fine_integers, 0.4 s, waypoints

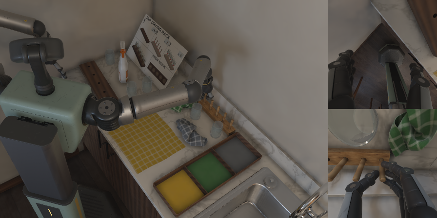R 609 -609 993, 23 -15 -96, 57 82 1, 12, tips 0 -16 145, 23 6 147, 0 14 147, -23 6 147. L 432 220 1095, 0 0 -100, 0 -100 0, 126, tips 0 76 145, 23 -74 147, 0 -74 147, -23 -74 147. Base. Camera -668 -554 2320, 64 9 -76, 22 -97 8
60898,-60871,99310,8566,27363,-1137,1199,0,-1577,14512,2303,588,14662,0,1393,14651,-2303,589,14662,43218,21972,109470,-31411,-10,29,12610,0,7574,14486,2303,-7406,14654,0,-7406,14654,-2303,-7406,14654,0,0,0

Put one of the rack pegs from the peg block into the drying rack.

60903,-60862,99316,8565,27365,-1140,0,0,923,13312,2303,-502,14130,0,-421,13922,-2303,-502,14130,43204,22001,109470,-31423,-9,36,12610,0,7574,14486,2303,-7406,14654,0,-7406,14654,-2303,-7406,14654,-1,0,3
